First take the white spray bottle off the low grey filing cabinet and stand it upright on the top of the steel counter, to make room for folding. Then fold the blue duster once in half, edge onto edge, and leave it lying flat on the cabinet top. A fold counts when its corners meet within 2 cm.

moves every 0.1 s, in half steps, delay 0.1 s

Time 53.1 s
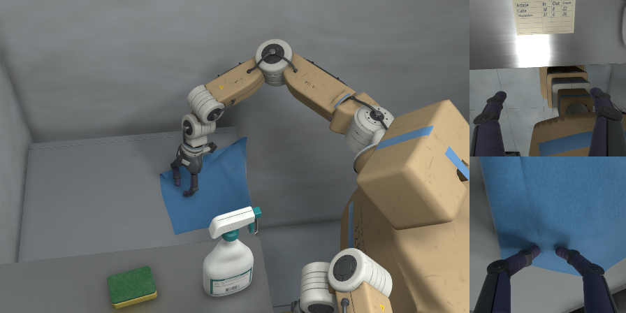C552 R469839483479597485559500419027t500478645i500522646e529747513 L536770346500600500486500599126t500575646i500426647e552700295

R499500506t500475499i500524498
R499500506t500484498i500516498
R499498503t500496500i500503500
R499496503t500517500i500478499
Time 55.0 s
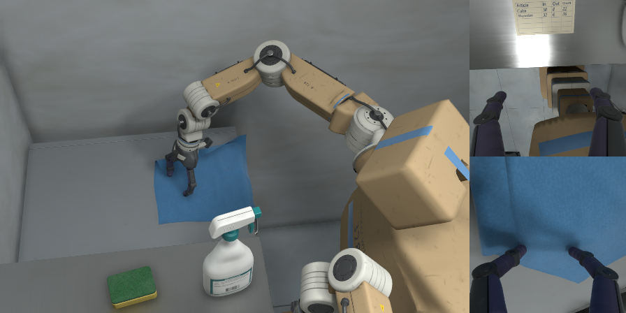C552 R466839487480597485559500419065t500459646i500540646e528747512 L536770346500600500486500599126t500575646i500426647e552700295

Rt500501500i500501501
hold
hold
R501502502t500488500i500515500
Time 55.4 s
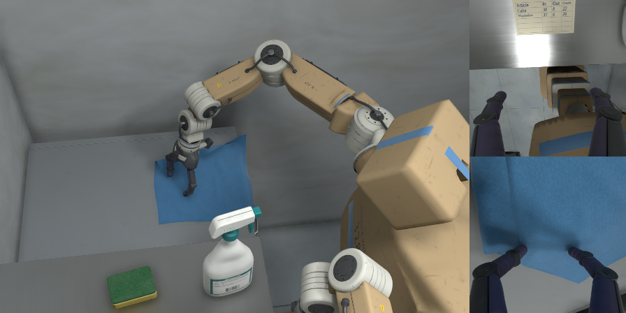C552 R466838487478597486559502419064t500460646i500540647e529747513 L536770346500600500486500599126t500575646i500426647e552700295

R499502503t500487500i500519500
R499502503i500520499
R500502504t500496500i500518499
R500502504
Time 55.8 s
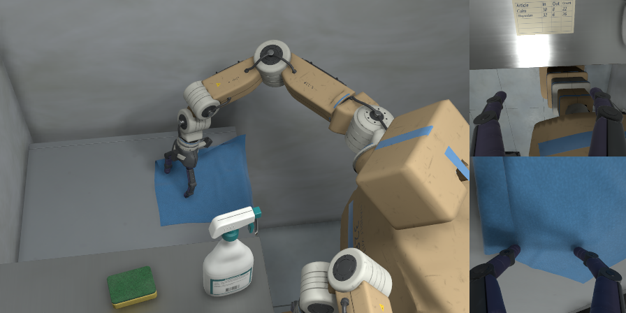C552 R466838488478597486559502419087t500448646i500552647e529747512 L536770346500600500486500599126t500575646i500426647e552700295

R499500503
R499500503i500503500
R498500504t500507500i500494501
R499500506t500515500i500478502
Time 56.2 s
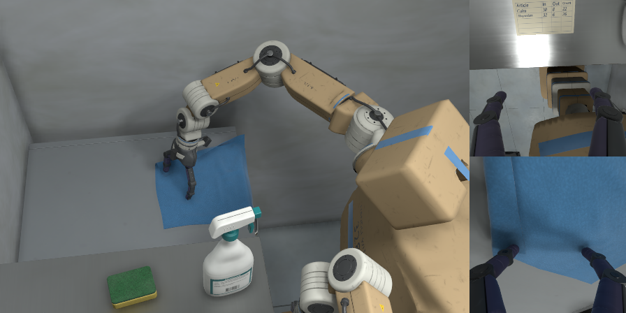C552 R465839489478597486559501419099t500447646i500562646e528747512 L536770346500600500486500599126t500575646i500426647e552700295

R499500506t500525497i500459499
Rt500533493i500443491
R501502502t500524494i500455491
Rt500477503i500521501
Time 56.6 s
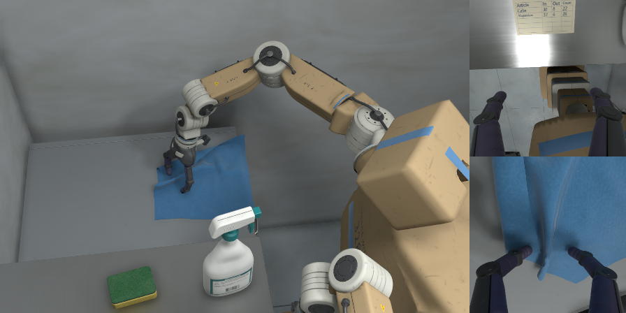C552 R464839490478597486559501419038t500474643i500528646e528747512 L536770346500600500486500599126t500575646i500426647e552700295

Rt500464505i500541505
Rt500467503i500537504
R504502500500500500500t500484499i500526500
Rt500496500i500519499
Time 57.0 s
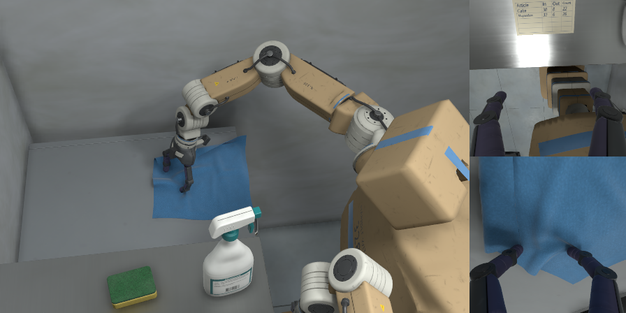C552 R464838490478597486559502419076t500449646i500542646e528747512 L536770346500600500486500599126t500575646i500426647e552700295

R503502498i500516499
Rt500502500i500513499
Ri500508499
Ri500504500
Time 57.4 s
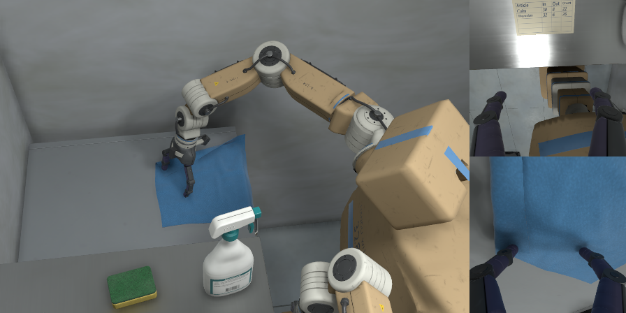C552 R464839490478597486559502419096t500446646i500559646e528747512 L536770346500600500486500599126t500575646i500426647e552700295

Ri500500501
Ri500498500
Ri500497500
R503496501498500497500i500496501
R503488501491500494500i500494501
R499484503491500494500i500494501
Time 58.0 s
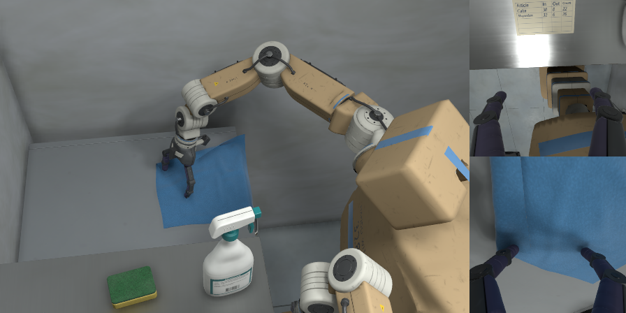C552 R464839490479597485559500419096t500446646i500559646e528747512 L536770346500600500486500599126t500575646i500426647e552700295

R495488508
R494494513
R492496517
R492496517
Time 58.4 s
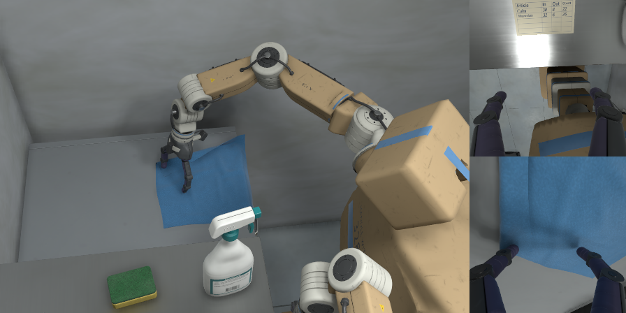C552 R463837492482597481559495419091t500446646i500554647e527747510 L536770346500600500486500599126t500575646i500426647e552700295

R492496517500500500500
R492496517
R492496517
R492496517500500500500
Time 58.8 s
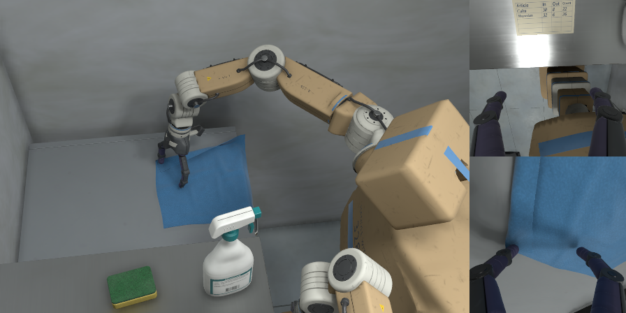C552 R461837496482597481559495419090t500446646i500553647e525747509 L536770346500600500486500599126t500575646i500426647e552700295

R490496518
R490494518
R492490517502500503500
R493486516506500506500
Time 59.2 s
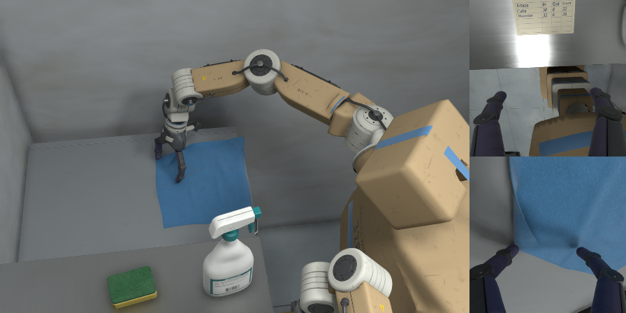C552 R458837501483596480559494420090t500446646i500553647e522748506 L536770346500600500486500599126t500575646i500426647e552700295

R494482513513502509500
R496484509511502507500
R500490504505500504500
R502494499
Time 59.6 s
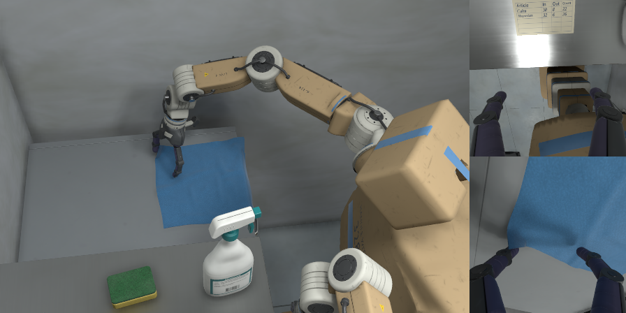C552 R456834504478597487559502419090t500446646i500553647e524747507 L536770346500600500486500599126t500575646i500426647e552700295

hold
hold
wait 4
R515492493
R527490490497500499500
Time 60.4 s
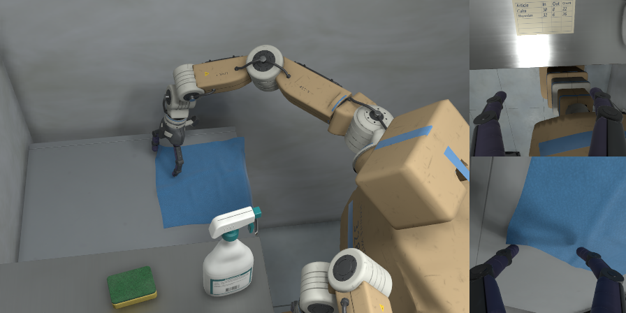C552 R456834504478597487559503419090t500446646i500553647e524746508 L536770346500600500486500599126t500575646i500426647e552700295

R532494499495500496500
R530502507493500493500
R517506513491500494500
R501508516492500495500
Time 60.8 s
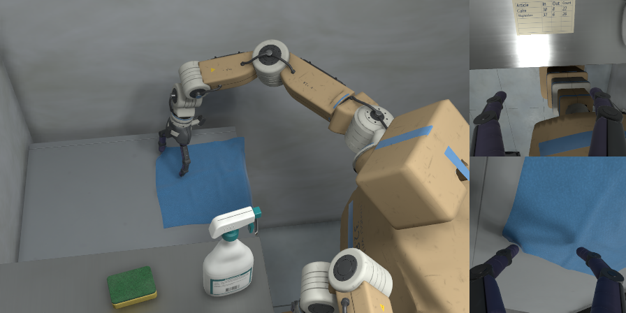C552 R462834504480597484559498419090t500446646i500553647e528746512 L536770346500600500486500599126t500575646i500426647e552700295

R492510517494500494500
R486508516495500496500
R486504511496500498500
R491502508
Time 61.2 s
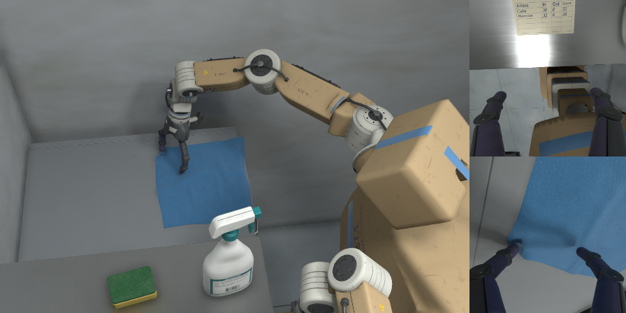C552 R460837508484596478559492419090t500446646i500553647e523749506 L536770346500600500486500599126t500575646i500426647e552700295

R495498503500500500500
R502496499
R506484491506500506500
R512472481513500509500
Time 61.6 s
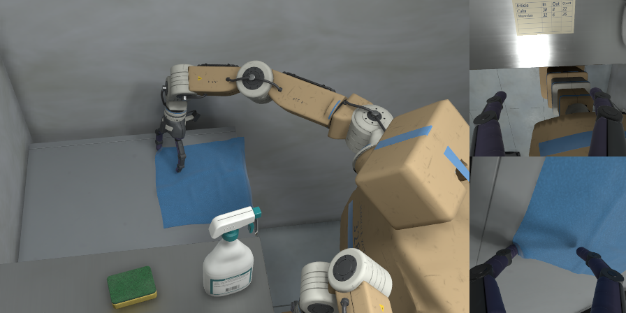C552 R458837509485596477559490420090t500446646i500553647e519752501 L536770346500600500486500599126t500575646i500426647e552700295

R512472455514500510500
R509480428510500508500
R508490412509500506500e505486504
R507498410508500505500
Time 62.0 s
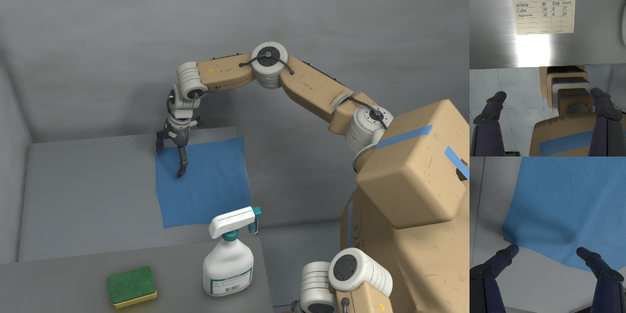C552 R459833500478597486559502419090t500446646i500553647e527746511 L536770346500600500486500599126t500575646i500426647e552700294

R508500412505500504500
R508502422504500502500
R506508446504500502500
R507514470503498505500
